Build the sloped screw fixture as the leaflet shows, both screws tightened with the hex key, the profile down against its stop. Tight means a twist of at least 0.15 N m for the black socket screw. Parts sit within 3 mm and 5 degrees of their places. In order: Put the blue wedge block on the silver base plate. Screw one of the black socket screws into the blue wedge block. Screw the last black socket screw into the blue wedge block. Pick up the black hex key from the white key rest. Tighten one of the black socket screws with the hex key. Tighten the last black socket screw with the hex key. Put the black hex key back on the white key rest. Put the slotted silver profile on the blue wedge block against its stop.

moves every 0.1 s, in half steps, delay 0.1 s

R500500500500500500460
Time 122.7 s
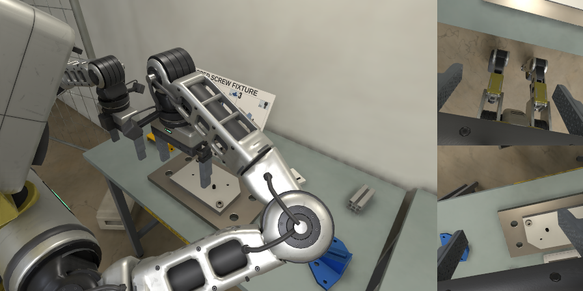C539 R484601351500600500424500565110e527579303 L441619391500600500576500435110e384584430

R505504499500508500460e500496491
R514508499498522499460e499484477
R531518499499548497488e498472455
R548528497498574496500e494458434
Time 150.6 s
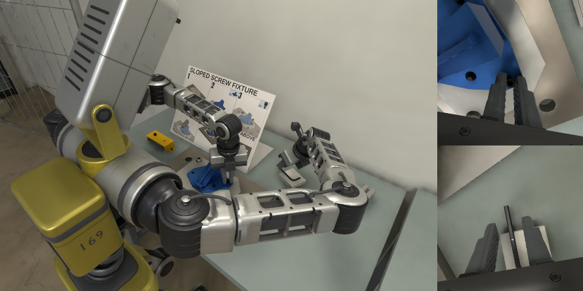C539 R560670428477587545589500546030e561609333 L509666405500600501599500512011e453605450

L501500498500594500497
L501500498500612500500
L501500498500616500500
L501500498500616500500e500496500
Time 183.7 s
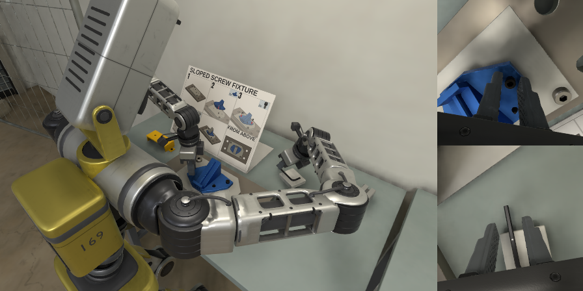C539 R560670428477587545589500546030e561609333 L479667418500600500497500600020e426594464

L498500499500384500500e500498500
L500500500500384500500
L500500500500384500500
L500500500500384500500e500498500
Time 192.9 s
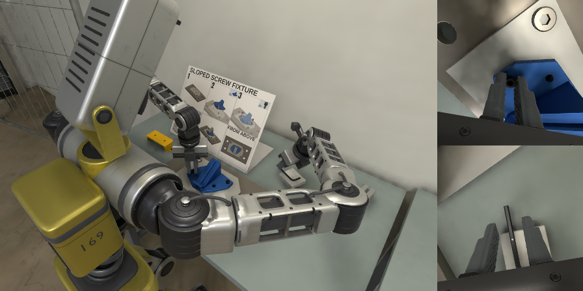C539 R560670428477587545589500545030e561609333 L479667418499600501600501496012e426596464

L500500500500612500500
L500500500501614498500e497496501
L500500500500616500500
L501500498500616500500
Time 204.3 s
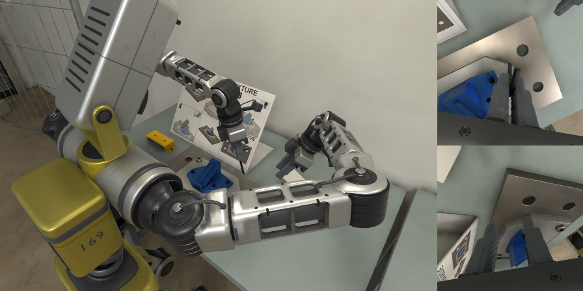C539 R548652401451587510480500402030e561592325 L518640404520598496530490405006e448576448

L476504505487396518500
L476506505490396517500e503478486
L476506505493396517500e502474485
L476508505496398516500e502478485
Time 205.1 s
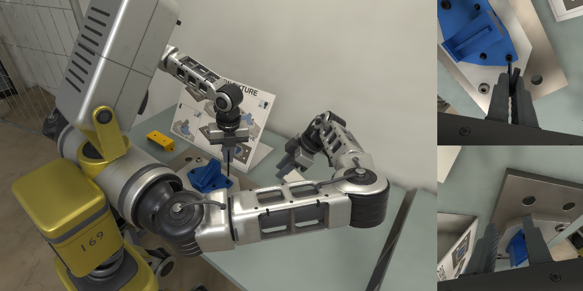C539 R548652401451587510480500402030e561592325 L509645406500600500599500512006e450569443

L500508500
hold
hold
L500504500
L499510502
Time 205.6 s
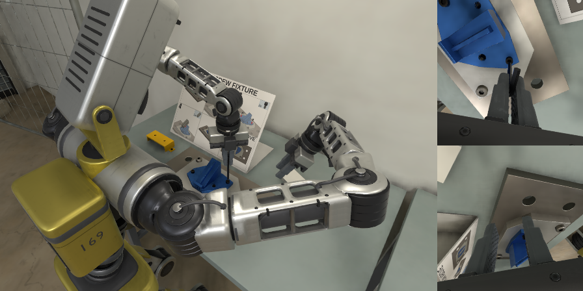C539 R548652401451587510480500402030e561592325 L509647406500600500599500514006e450570443

L499514502
L500516500502502501500
L498512499
L500508500500500500500
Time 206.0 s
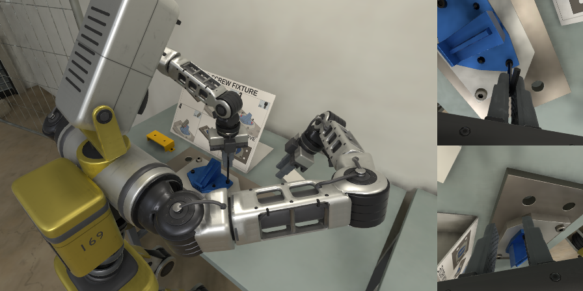C539 R548652401451587510480500402030e561592325 L509650406500600500599500513006e451571443

hold
hold
L500500500
hold
L500500500500508500500
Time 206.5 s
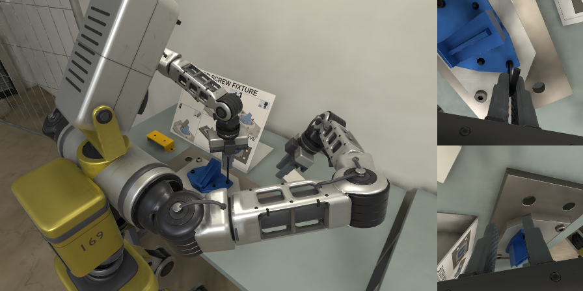C539 R548652401451587510480500402030e561592325 L508651406500600500599500513006e451572443

L502500501500546500500
L503500499500588500500e502520508
L504500500500606500500
L503500499500608500500
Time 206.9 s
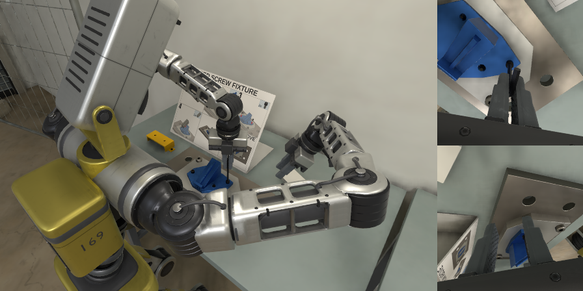C539 R548652401451587510480500402030e561592325 L509651406500600500598500478006e451574444

L503500499500608500500e503518506
L504500498500610500500
L502500497502610501500
L502500497500610500500e501516505
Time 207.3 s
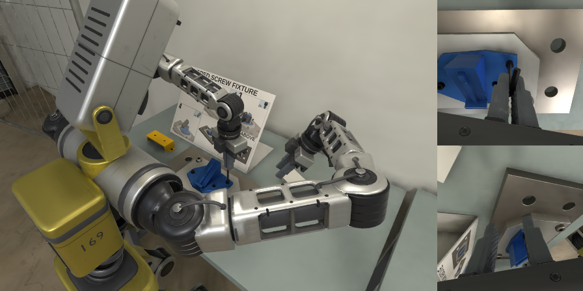C539 R548652401451587510480500402030e561592325 L509651406500600500549500413006e452579446

L502500497500610500500
L500500496500608500500
L499500497501608498500e500512504
L499500497500610500500
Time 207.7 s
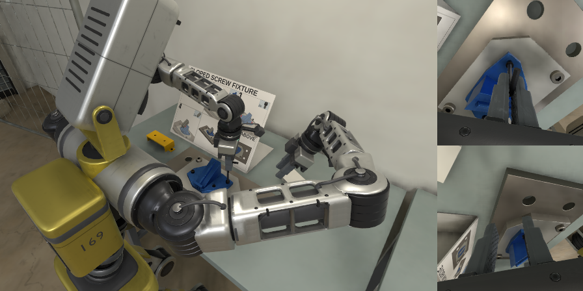C539 R548652401451587510480500402030e561592325 L510651405499600501468500405006e453584447

L499500497500610500500
L498500496500610500500e500514504
L497500498498610499500
L497502498498610499500e497510505
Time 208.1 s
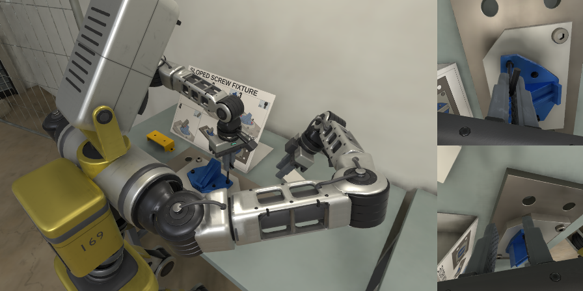C539 R548652401451587510480500402030e561592325 L509651404500600501408500461006e453587448

L497502498500608500500
L497502501500604500500
L497500501498582499500
L497500501498558499500
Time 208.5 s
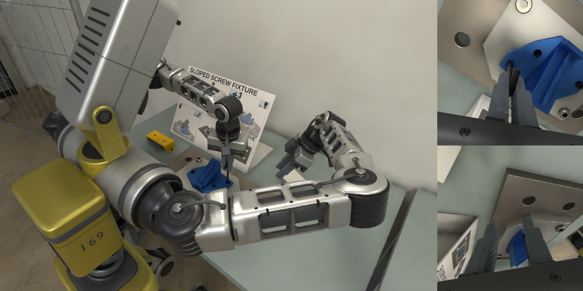C539 R548652401451587510480500402030e561592325 L508651404500600501409500541006e452590449

L498500499500548500500e500500500
L500500500500548500500
L500500500500548500500
L500500500500544500500
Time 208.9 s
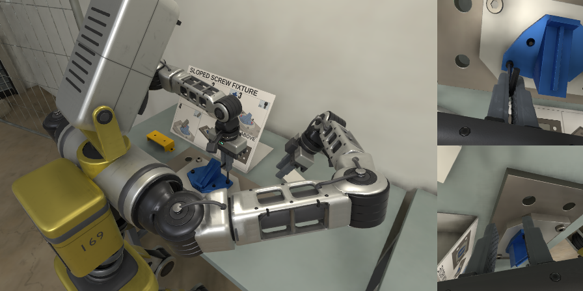C539 R548652401451587510480500402030e561592325 L508651405500600500432500573006e452591450

L500500500498528499500
L500500500499512497500
hold
hold
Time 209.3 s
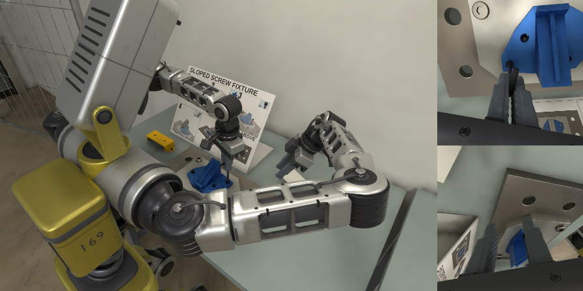C539 R548652401451587510480500402030e561592325 L508651405500600500447500585006e452592450

L500500500499520497500
L500500500499532497500
L500500500499524497500
L500500500499512497500
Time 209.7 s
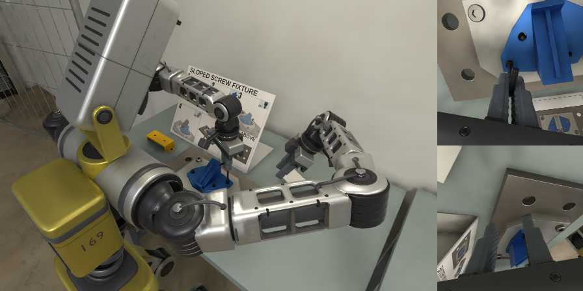C539 R548652401451587510480500402030e561592325 L508651405500600500457500590006e452592450

hold
L500500500499506497500
hold
hold
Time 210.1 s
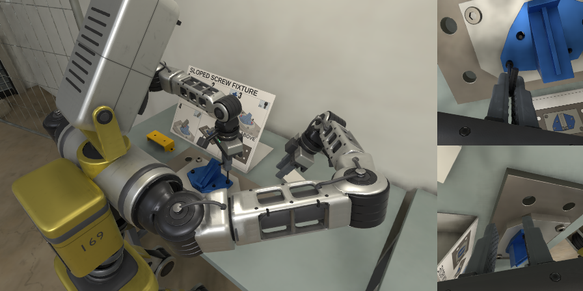C539 R548652401451587510480500402030e561592325 L508651405500600500461500592006e452592450

L501500498499490497500e501494498
L501500498499478497500
L501494498498480499500
L501484498498486499500
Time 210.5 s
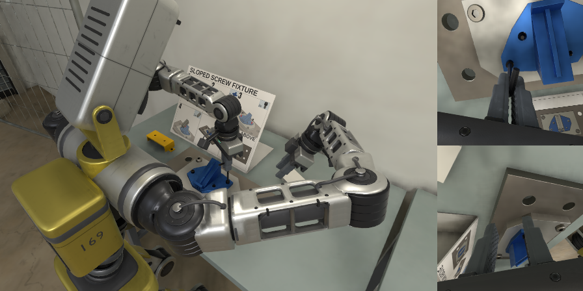C539 R548652401451587510480500402030e561592325 L508651405501600501453500589006e452591450

L501472498498484499500
R500500500 L500466500500474500500
L499460502499442502500e499470493
L500456500499410502500e499462490
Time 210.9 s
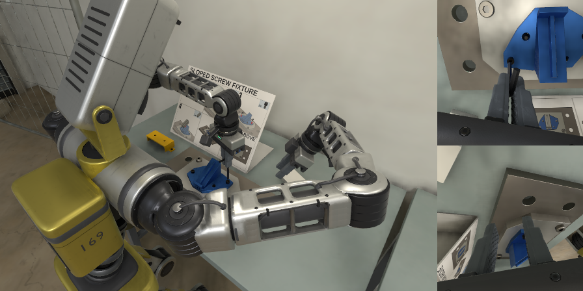C539 R548652401451587510480500402030e561592325 L508646405501600500441501581006e451589450

L497458501499398502500e496462491
L497460501499396502500e493464492
L493464505500396500500e489466496
L486470508500396500500e482466499
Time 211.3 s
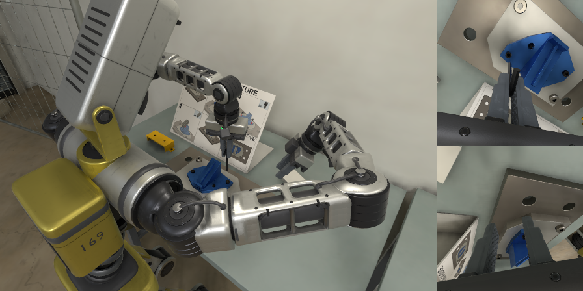C539 R548652401451587510480500402030e561592325 L508637405500600500402500520006e450580448

L478480510499396502500e474468506
L471488514499396502500e471470506
L468494516500396500500
L464498519500396500500
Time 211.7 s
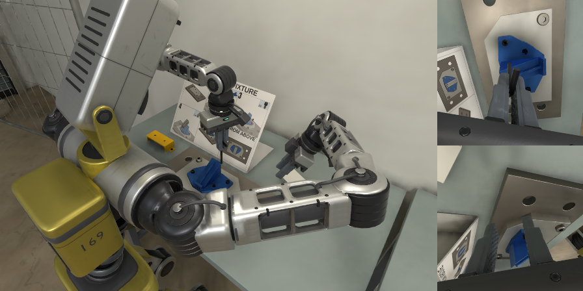C539 R548652401451587510480500402030e561592325 L503632407500600500417500444006e444573449

L461500519500396500500e459474511
L459500520500394500500e457470508
L459498520499394502500e456470505
L461498519499396502500e457472503
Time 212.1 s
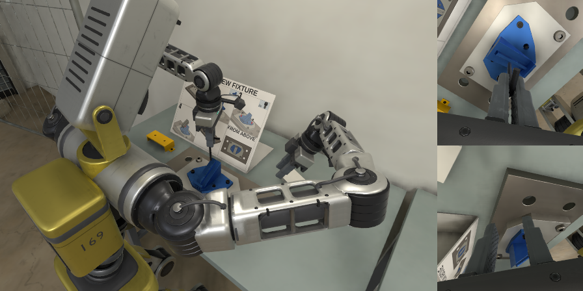C539 R548652401451587510480500402030e561592325 L494632411500600500483500401006e435567452

L461500519500396500500e455474502
L461500519500396500500e454474499
L461502519500398500500e458474497
L464506519500402500500e461476496
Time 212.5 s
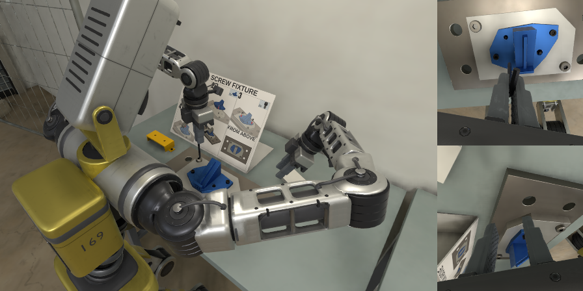C539 R548652401451587510480500402030e561592325 L486631416500600500559500419006e425561452

L471522514500414500500e475484495
L481540510499428502500e490494497
L490554506500442500500
L496560502500456500500
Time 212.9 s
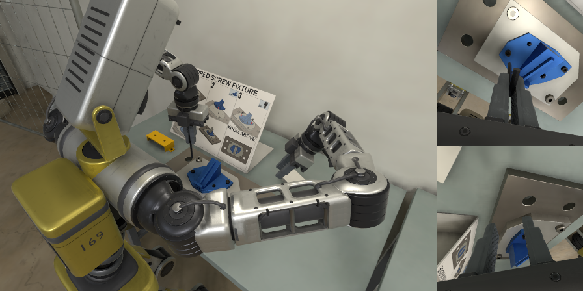C539 R548652401451587510480500402030e561592325 L479637419500600500596500473006e419558451

L498548499500472500500
L500530500500484500500
L500514500500492500500
hold
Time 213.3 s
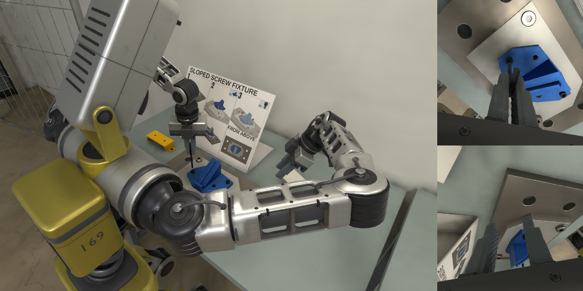C539 R548652401451587510480500402030e561592325 L479647419500600500600500497006e423559451

L500500500
hold
L500500500
L500504500
L500510500
L500514500
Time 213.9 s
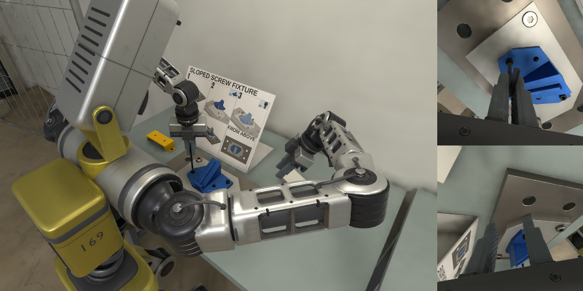C539 R548652401451587510480500402030e561592325 L479648419500600500600500498006e423560451

L498514499499500497500
L498512499
L500510500
hold
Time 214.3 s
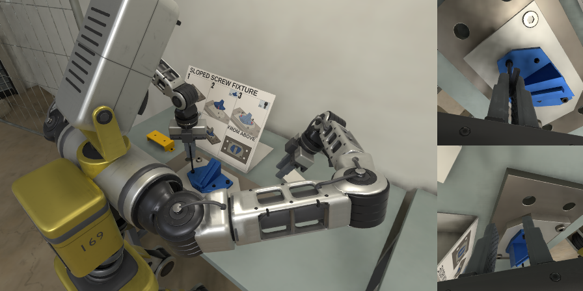C539 R548652401451587510480500402030e561592325 L479650419501600500600499498006e424560452

hold
L500504500
L500496500
L500490500
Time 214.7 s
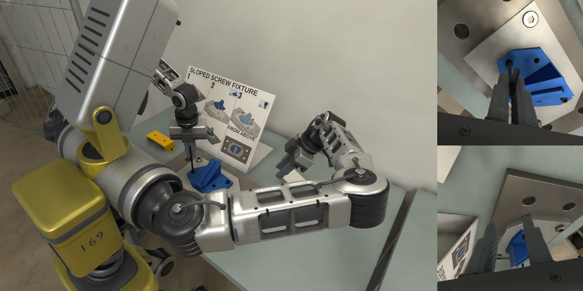C539 R548652401451587510480500402030e561592325 L479650419501600500600499498006e424561452

L501484498
hold
L500496500
hold
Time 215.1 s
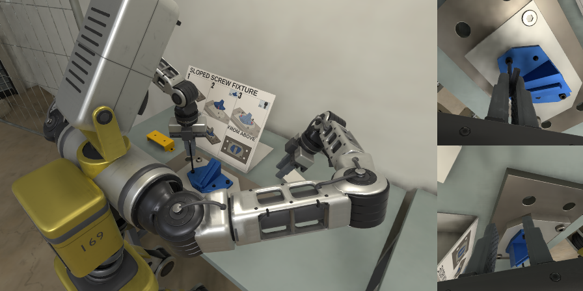C539 R548652401451587510480500402030e561592325 L479648419501600499600499498006e423560452

hold
L499506502
L499510502499502502500
L498512499
L498514499e506498497
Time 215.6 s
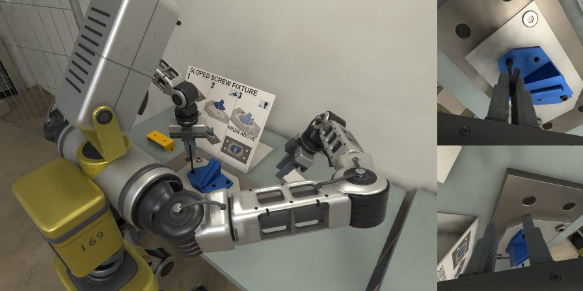C539 R548652401451587510480500402030e561592325 L479649419500600499600500497006e423561452

L500512500
L499508502
hold
hold
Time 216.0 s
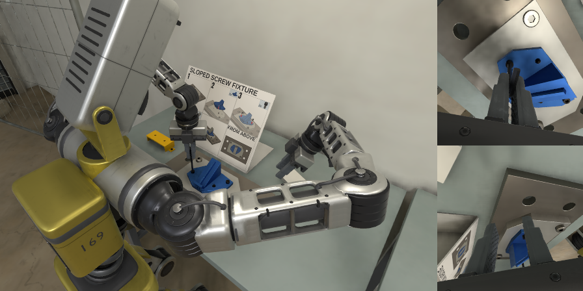C539 R548652401451587510480500402030e561592325 L479651419500600499600500497006e424561452

L500500500502546501500
L503500499502592501500
L503500499500606500500e502526517
L503500499500606500500
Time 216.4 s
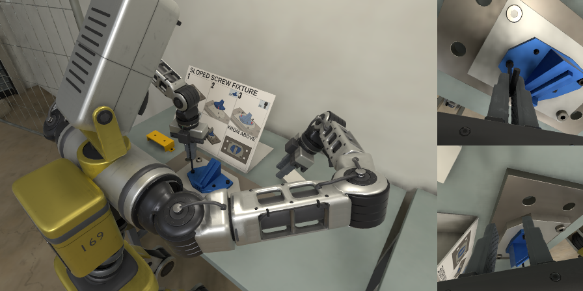C539 R548652401451587510480500402030e561592325 L479651419500600499589500454006e424564454

L504500498500606500500e502520513
L502500497500606500500
L502500497500608500500
L500500496500608500500e504520509
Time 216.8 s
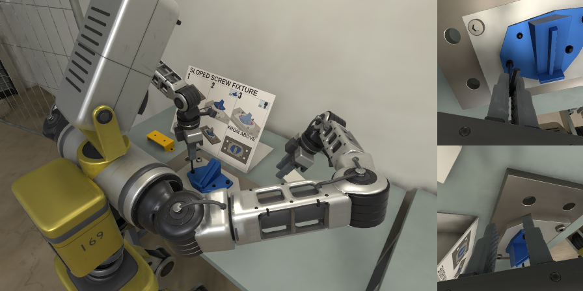C539 R548652401451587510480500402030e561592325 L479651418499600500528500404006e425569457

L499500497500606500500
L499500497500606500500e501518507
L498502496499608502500
L498502496500608500500e501516505
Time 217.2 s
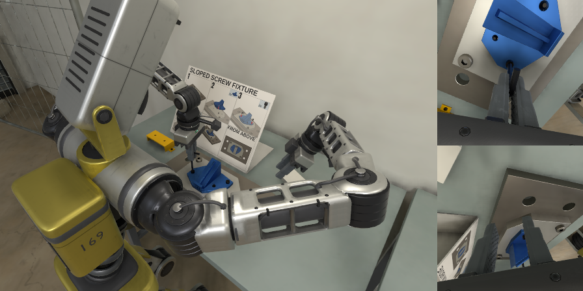C539 R548652401451587510480500402030e561592325 L479651418499600500448500414006e425573459

L497502498500606500500
L497500498500606500500
L497500498499608502500e496512507
L496500500500608500500
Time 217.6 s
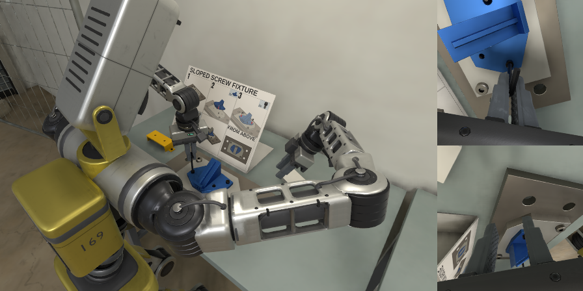C539 R548652401451587510480500402030e561592325 L479651417500600501402500480006e425578461

L496500500500606500500
L496500500500602500500e497514505
L497500501499582502500
L497500501499558502500
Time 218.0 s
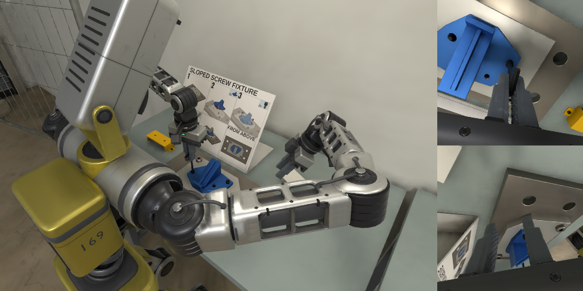C539 R548652401451587510480500402030e561592325 L478651417501600501416500554006e424581462

L497500501500548500500
L497500501500546500500
L497500501500548500500e498500499
L497500501500544500500
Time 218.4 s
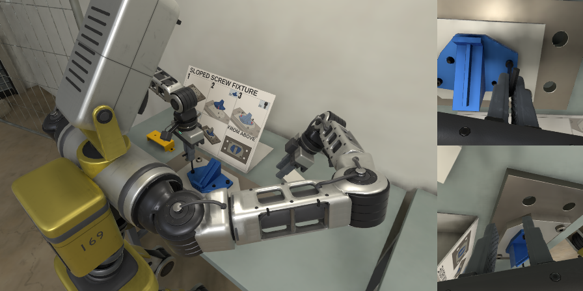C539 R548652401451587510480500402030e561592325 L478651418500600501441499581006e424583463

L497500501500528500500
hold
hold
L498500499500520500500
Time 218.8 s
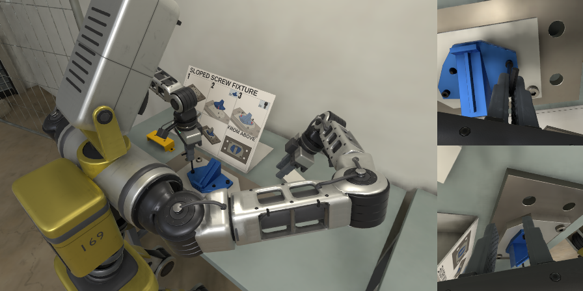C539 R548652401451587510480500402030e561592325 L478651418500600501454499589006e423583463

L497500501500532500500
L497500501500524500500
hold
hold
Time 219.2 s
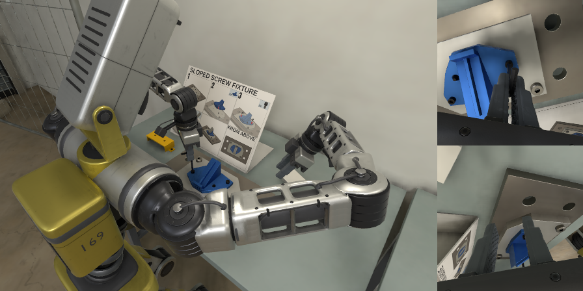C539 R548652401451587510480500402030e561592325 L478651418500600501466499594006e423583463

R488494509501500505500 L498500499498492499500
R473486519501500510500 L498500499498482499500
R451474534504500516500 L498494499498480499500
R432464547505502524500 L500486500500484500500
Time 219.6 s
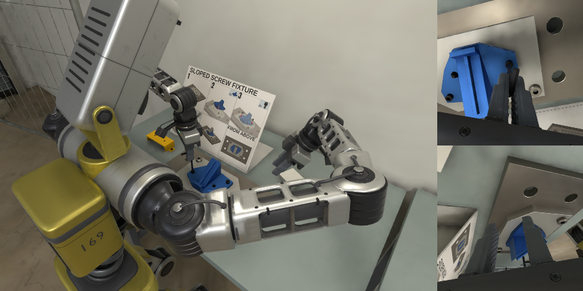C539 R544650404447584511480500402030e561593327 L478651418501600501459500591006e423583463

R422462552505500528500e494500543 L503476502500490500500
R424466553506500526500 L513474510499490497500
R440488537504500516500 L540476534498474492500
R461510517502500508500 L567480556495456488500e498496499
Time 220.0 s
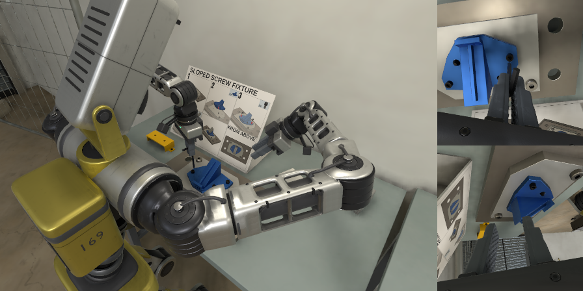C539 R527643415432572514480500402030e560593335 L480646419502600500450501586006e422581463

R481512505 L579484554494448487500e509496496
R495506501 L582484538493446484500
L582482505493446484500
L581482475490448485500
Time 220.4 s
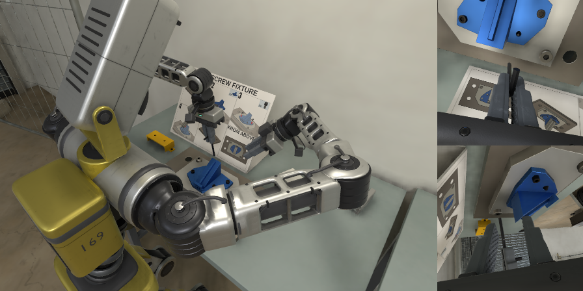C539 R524645416430570514480500402030e560595337 L497642429513599498421512560006e424581462

L576484451489452487500e556488474
L566486441489456487500e554484471
L548490452492466491500
L530492471494480494500
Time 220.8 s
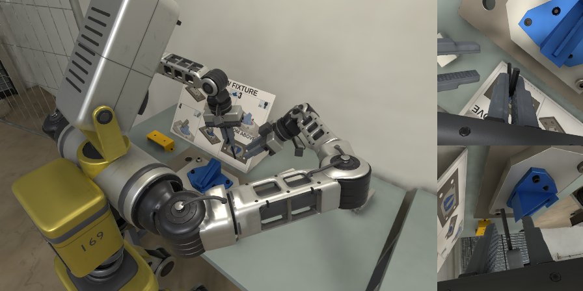C539 R524645416430570514480500402030e560595337 L513639419523597497407523527006e436579457

L514496487
L505500496498498499500
hold
hold
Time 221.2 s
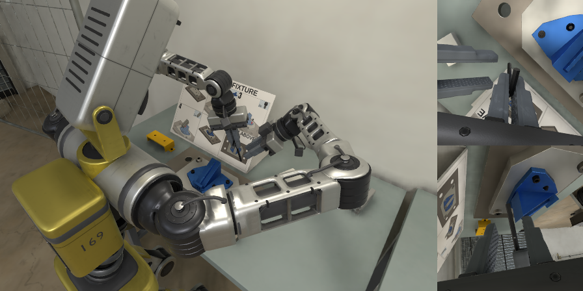C539 R524645416430570514480500402030e560595337 L516639416525597496405525521006e440578455

R497502501
R495506501
R487514502
R482520504
R479522504
